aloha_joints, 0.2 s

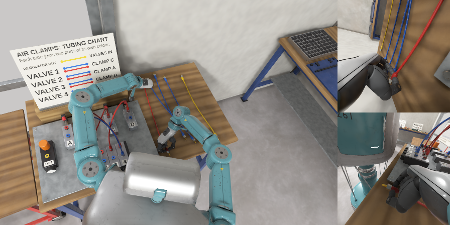R joints 90 -9 -95 52 -54 97 115, 384 51 24, -32 -38 -87, -72 69 -3, 1, tips 18 34 106, 19 57 107, 6 44 66. L joints 103 48 -112 74 81 -28 -23, 691 345 25, 36 35 -86, -66 75 3, 1, tips 18 -35 106, 19 -58 108, 6 -44 67. Torso joints 235. Base. Camera -38 -1 1125, 50 11 -86, 41 -90 12
[1.802, 0.840, -1.950, 1.296, 1.410, -0.488, -0.404, 0.01, 0.018, -0.035, 0.106, 0.019, -0.058, 0.108, 0.006, -0.044, 0.067, 1.575, -0.152, -1.657, 0.908, -0.951, 1.685, 2.010, 0.01, 0.018, 0.034, 0.106, 0.019, 0.057, 0.107, 0.006, 0.044, 0.066, 0.235, 0.000, 0.000, 0.000]

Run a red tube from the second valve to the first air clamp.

[1.802, 0.840, -1.950, 1.296, 1.411, -0.488, -0.405, 0.00, 0.019, -0.042, 0.102, 0.020, -0.050, 0.103, 0.006, -0.044, 0.066, 1.574, -0.153, -1.657, 0.907, -0.951, 1.685, 2.009, 0.00, 0.019, 0.042, 0.102, 0.020, 0.050, 0.103, 0.006, 0.044, 0.063, 0.235, 0.000, 0.000, 0.000]
